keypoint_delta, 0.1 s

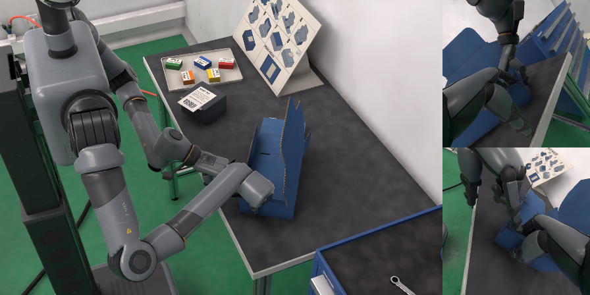R 76 1236 1003, 1 100 -1, 22 1 98, 5, tips 17 37 123, 25 58 124, 6 59 124, -14 59 120. L -4 1211 1044, 39 92 -7, -87 39 29, 73, tips 17 13 122, 29 -109 122, 6 -44 75, -13 -40 67. Base. Camera 1271, -1 70 71, 100 2 0

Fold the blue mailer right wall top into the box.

R501507501500500505498500496t504516494i500494498m500496498r500497499 L505517498501495504478515511t500500500i498520506m500500500r500500500 B500500500
